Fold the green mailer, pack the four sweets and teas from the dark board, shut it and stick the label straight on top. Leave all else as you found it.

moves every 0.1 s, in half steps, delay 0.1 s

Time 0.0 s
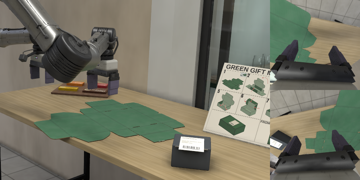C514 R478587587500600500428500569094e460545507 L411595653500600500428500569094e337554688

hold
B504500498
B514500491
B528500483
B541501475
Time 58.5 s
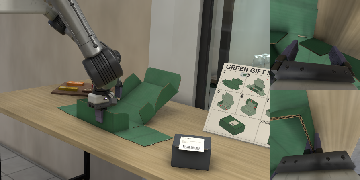C514 R474628629501600501426501433003e480559550 L479621688501600501574499567094e417540731

L470484475491500511500
L478492481
L487500490
hold
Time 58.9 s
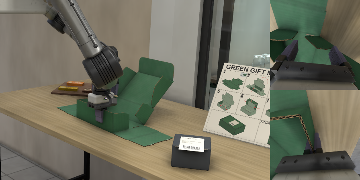C514 R474628629501600501426501433003e480559550 L474615684498600498574503567094e416539733

hold
L481494485486500516500
L467482472473500530500
L460484467470500532500
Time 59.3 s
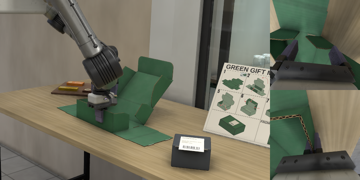C514 R474628629500600501426501433003e480559550 L473614683494600495574508567094e416539733

L458492463470500532500
L456502462472500533500
L455508464472500533500
L461516469474500528500
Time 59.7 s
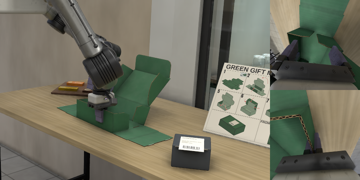C514 R474628629500600500426500433003e480559550 L467609677475594477570534563094e415539732

L467522476482500520500
L472528480498500505500
L474534484510500492500e491506500
L479534488516500483500
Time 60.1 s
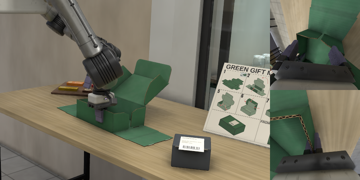C514 R474628629500600500426501433003e480559550 L464609674467590470567544560092e415541731

L485532493517500481500
L486530496518500480500
L488530497518500480500
L488530497517500481500
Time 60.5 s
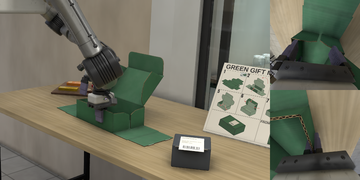C514 R474628629501600501426501433003e480559550 L461614672487598488573518566093e413541732

L490528498516500483500
L492522498508500493500
L490520498500500500500
hold
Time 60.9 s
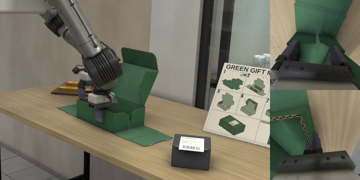C514 R474628629500600500426500433003e480559550 L461616671500600500575499566094e413542732

hold
R497508497500502500515 L492520498500500500485
hold
hold
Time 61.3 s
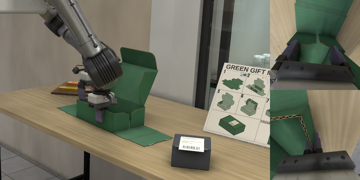C514 R474628629501600501426501433003e480559550 L461616671500600500575500566093e413542732

hold
R495502498499502502500
R496500498
hold
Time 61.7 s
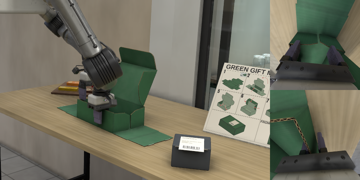C514 R474629628500600500425500434018e480560550 L460616671499600499575501566078e413543732

hold
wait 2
R498456499
R502414496500502500500
R519408487501512498500 L497518503
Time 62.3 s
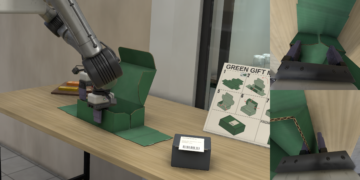C514 R474628628500600500425500434018e481559549 L460616671499600499575502566078e413543732

R535430476499522497500
R550462468498530499500
R557488462500534500493
R560502459501536498500
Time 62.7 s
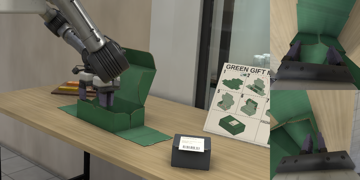C514 R481610624501600500416501446018e485553543 L460616671499600499575502566078e412543732

R560504459499536497482
R559504461499536497500
R559504461499536497500
R559506461499538497500
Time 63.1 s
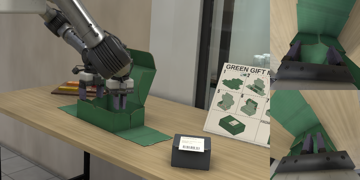C514 R494610615503600500404502471010e486548536 L460616671499600499575502566078e412543732

R559506461499538497500
R559504461501536498500
R560502459501536498500
R560504459499536497500
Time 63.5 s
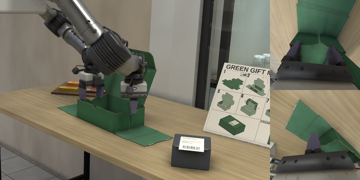C514 R508611607504600499400504499000e486545531 L460616671499600499575502566078e412543732

R558506460499536497500
R557506462499536497500
R557506462499536497500
R551512466500536496500
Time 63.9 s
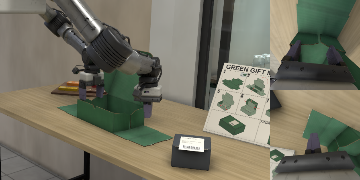C514 R521612598505600497404505526000e486542528 L460616671499600499575502566078e412543732

R542522471500536496500
R529538480501536498500
R518550489501536498500
R507562494499536497500
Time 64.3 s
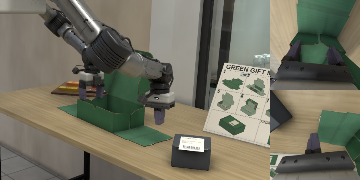C514 R531617592506600496415507552000e486544529 L460616671499600499575502566078e412543732

R499566497499534497500
R496554498499528497500
R499538497499520497500
R501518498
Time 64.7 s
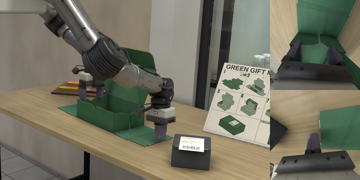C514 R532629591506600494429508570000e483551535 L460616671499600499575502566078e413543732

R498506499
R498500499
hold
R498502499
R500512500
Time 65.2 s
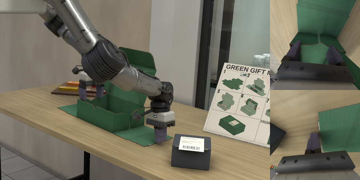C514 R532632591506600493433509574000e482552537 L460616671499600499575502566078e412543732

R500522500
R493518506
R486506511
R485504513502502501500
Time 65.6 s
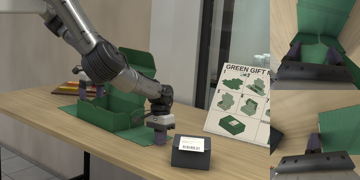C514 R532635591506600493433509574000e481553538 L460616671499600499575502566078e412543732

R486504511
R489500510
R489494510
R489482506501500503500
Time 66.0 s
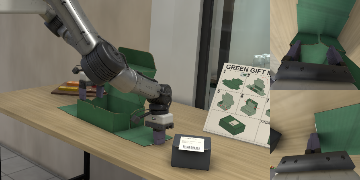C514 R531635593507600493434510574000e481554539 L460616671499600499575502566078e412543732

R489470506
R487464509503500503500
R483460514505500504500
R478462519506500505500
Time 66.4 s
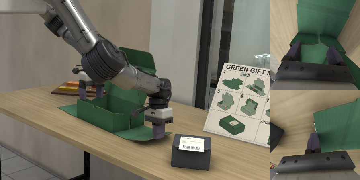C514 R530629594506600493434509574000e482552536 L460616671499600499575502566078e412543732

R480472520
R500512496500498500500
R521550474497500497500
R517560477496500498500
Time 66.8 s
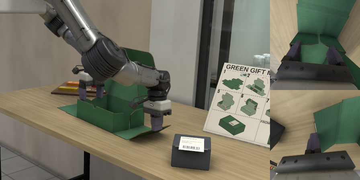C514 R529624595505600495433507574000e482550534 L460616671499600499575502566078e412543732

R504550491
R494526504
R490500508
R488474512502500501500
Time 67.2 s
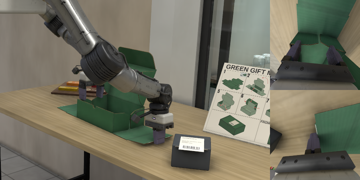C514 R531634592506600493433509574000e481554538 L460616671499600499575502566078e413543732

R482458516505500504500
R476452524506500505500
R471456529506500505500e507486485
R467464533507500508500
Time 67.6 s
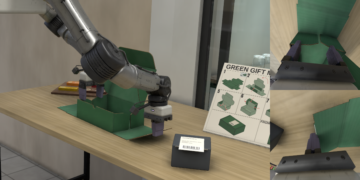C514 R529628595505600495433507574000e482551535 L460616671499600499575502566078e412542732

R464472536507500508540
R465484534506500505540
R469496530503500503540
R470504528501500503540
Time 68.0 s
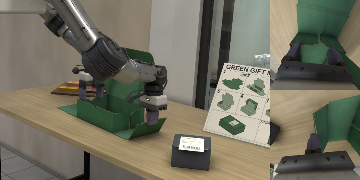C514 R523619601501600499433501575000e482550534 L460616671498600499575502566078e412542732

R472498527502500501540
R469480530502500501540
R468464532502500501540
R466464535506500507540
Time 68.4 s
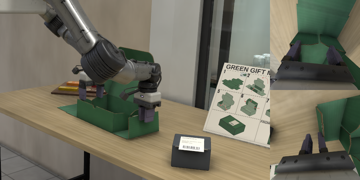C514 R517617608500600500433500575024e481552536 L460616671499600499575502566078e412543732

R463474538514500513537
R462488540519500517500
R462500540520500518500
R462508540519500517500
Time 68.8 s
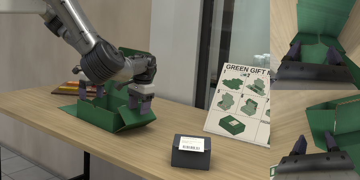C514 R510611616492599509434489574060e481554538 L460616671499600499575502566078e412543732

R460512539514500513500
R459516543
R461516537498500499490
R469516530489500491500
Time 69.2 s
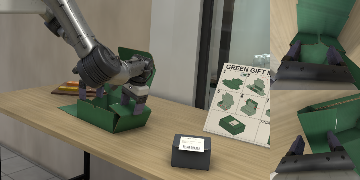C514 R502613624484597519435475572070e478557541 L460616671499600499575502566079e412543732

R477518520480500482500
R484522515477500478500
R492526507479500479500
R502530496486500487500
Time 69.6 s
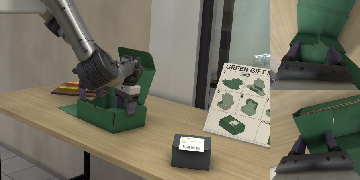C514 R497617630494600506434491574060e477561549 L460616671499600499575502566078e413543732

R504532491494500495460
R503530493498500499460
R499528497500500500460
R496526498500500500490
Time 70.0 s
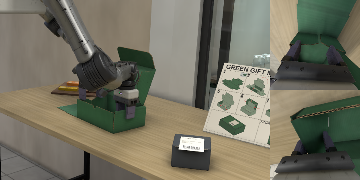C514 R498622629500600500433500575043e476563552 L460616671498600499575502566079e412543732

R497522497500500500466
R496520498
R500518496
R507506490500500500500 L497518503503498497500
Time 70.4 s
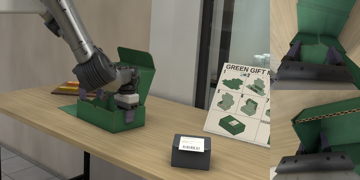C514 R499627628500600500433500575033e475563552 L460616671499600499575502566079e413543732

R510502487
R511502485 L497518503
hold
R503502493
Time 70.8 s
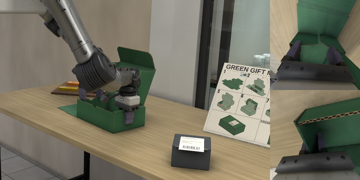C514 R500628627500600501433500575016e475563551 L460616671499600499574502567079e412543732

R502502496
hold
hold
hold
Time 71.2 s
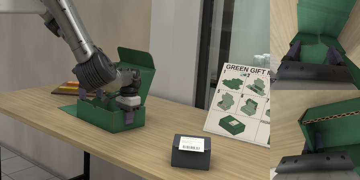C514 R500628626500600501433500575009e475563551 L460616671499600499574502567079e412543732

L480486486
L461460474503498497500
L449460481503488497500e484496517
L445480499503476499500
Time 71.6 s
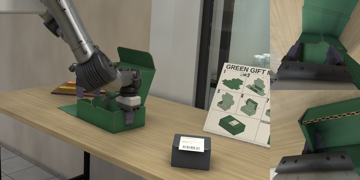C514 R501628626500600500433500574009e475563551 L457613669499600500574501567078e411543733

L452496522503468499500
L465504539503464499467
L472506547502464501500
L475506550502464501460
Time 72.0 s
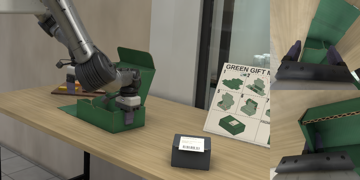C514 R500628626500600500433500575009e475563551 L446609672500600502557498582078e403543738

L475506550502464501460
L475506550503464499460
L476506548503464499460
L475506550503464499460e454488523
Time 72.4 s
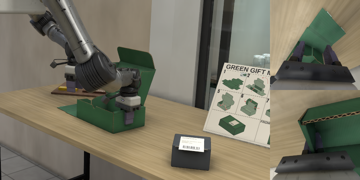C514 R500628626500600500433500575008e475563551 L441610682499600503536498593059e392543743

L473506549502464501460
L473506549502464501464
L476506548502464501500
L476506548503464499500
